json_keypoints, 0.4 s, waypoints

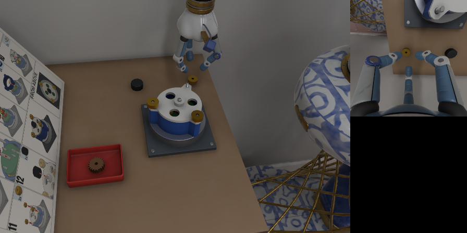R 405 -184 73, 0 0 -100, 89 -45 0, 35, tips 0 -26 146, 22 12 147, -22 13 146. Base. Camera 568 404 565, -14 -64 -75, -99 16 5
{"arm": {"points": [405.1, -184.3, 193.5, 380.6, -172.0, 73.4, 430.1, -196.7, 73.5], "thumb": [0.0, -25.8, 146.3], "index": [22.0, 12.4, 146.6], "middle": [-22.3, 13.2, 146.4]}, "base": [0.0, 0.0, 0.000]}

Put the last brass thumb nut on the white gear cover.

{"arm": {"points": [397.6, -193.7, 168.9, 370.1, -191.5, 48.9, 425.5, -195.5, 49.0], "thumb": [0.0, -25.5, 146.5], "index": [22.5, 11.7, 146.5], "middle": [-21.7, 13.3, 146.4]}, "base": [0.1, -0.1, 0.000]}
